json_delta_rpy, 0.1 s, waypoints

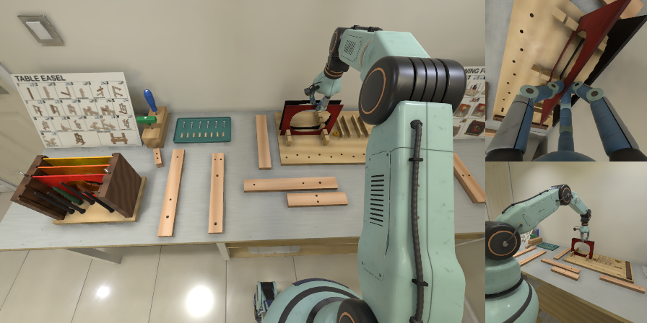R 675 -47 184, 11 1 -99, 99 6 11, 0, tips 0 -12 146, 4 3 146, -6 3 146. Base. Camera 40 213 742, 54 3 -84, 5 -100 0

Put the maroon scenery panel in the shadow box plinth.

{"arm": {"position": {"x": 0.4, "y": 0.0, "z": 26.2}, "rotation": {"roll": 0.0, "pitch": 0.0, "yaw": -0.5}, "grip": 0.08, "thumb": {"thumb_x": 0.0, "thumb_y": 16.0, "thumb_z": -9.1}, "index": {"index_x": -21.7, "index_y": -12.4, "index_z": -16.9}, "middle": {"middle_x": 19.8, "middle_y": -11.2, "middle_z": -15.7}}, "base": {"forward": 0.3, "left": 0.3, "turn_left": 0.0}}
